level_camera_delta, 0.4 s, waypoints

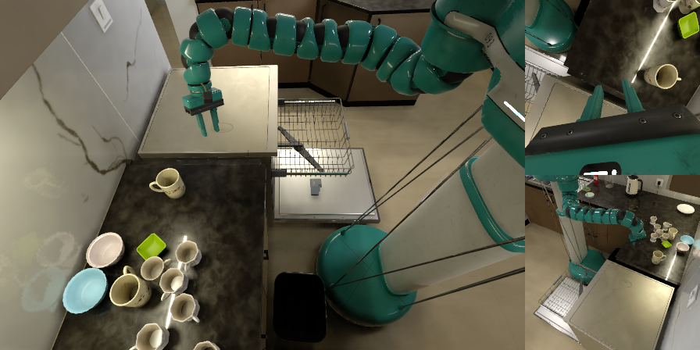R -204 592 566, 3 94 -34, -78 -19 -60, 34. Camera 1668, -5 84 55, 100 6 0

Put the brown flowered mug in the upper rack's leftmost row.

R484502414476541479500
